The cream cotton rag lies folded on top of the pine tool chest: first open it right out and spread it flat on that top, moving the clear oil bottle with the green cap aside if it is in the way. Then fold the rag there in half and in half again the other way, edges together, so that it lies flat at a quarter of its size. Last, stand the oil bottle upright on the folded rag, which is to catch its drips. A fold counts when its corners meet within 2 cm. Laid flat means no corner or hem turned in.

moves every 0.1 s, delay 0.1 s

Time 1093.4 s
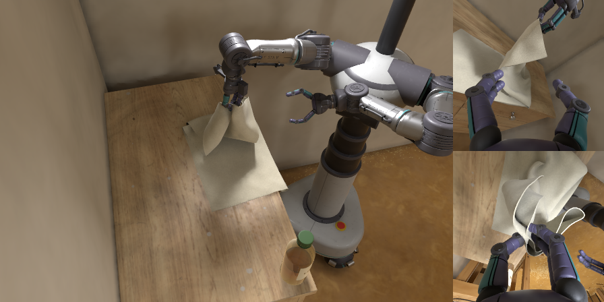C552 R502675424497600499570503571000t500496596i508503596m492503597e552649445 L542684432402517496486437576059t500536596i508465597m492465597e620666393

hold
hold
hold
hold
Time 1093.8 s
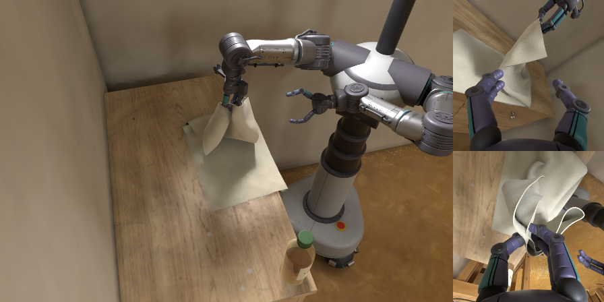C552 R502675424497600499570503571000t500496596i508503596m492503597e552649445 L542684432402517496486437576059t500536596i508465597m492465597e621666393

hold
hold
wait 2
R503506494501494499500e499498502 L502505495498500499500
R505514486501487498500e498500501 L505511489497500498500
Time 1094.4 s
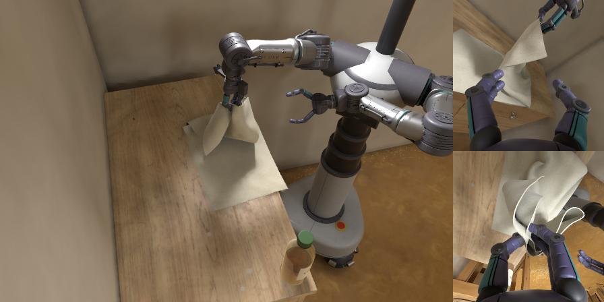C552 R502675424497600499570503571000t500496596i508503596m492503597e552649445 L542684432402517496486437576059t500536596i508465597m492465597e621666393

R508520481501484498500 L506515484496499498500
R510526478500483499500 L507516482495499498500
R511530477500482500500 L508518481494500498500
R511531477500482500500 L508519480493500498500
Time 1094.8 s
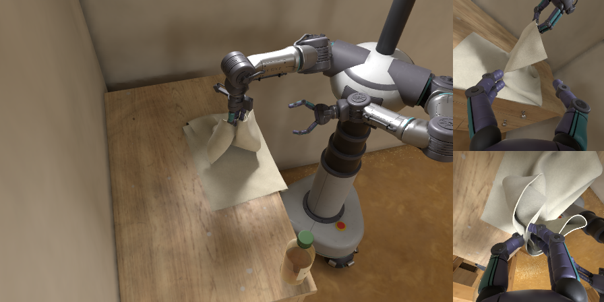C552 R505684416500600500552500585000t500496596i508503596m492503597e552651444 L545691426402520494483442580059t500536596i508465597m492465597e625668390

R510532477500482500500 L508519480493499498500
R510532478500482500500 L508519480494499498500
R509528481499484500500 L507519481494500498500
R507522485499487500500 L507518482495499497500
